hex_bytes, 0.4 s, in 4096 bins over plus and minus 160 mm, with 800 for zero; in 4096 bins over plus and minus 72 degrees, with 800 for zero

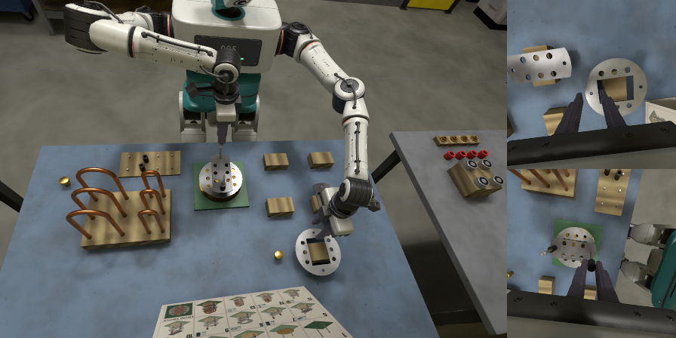R -3 661 533, -1 100 0, -14 0 99, 18. L 326 790 296, 0 100 0, 15 0 -99, 37. Base. Camera 872, 12 84 53, 99 -15 0

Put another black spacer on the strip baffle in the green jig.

7FF801858800800800EEA800800800800800800B51800800800
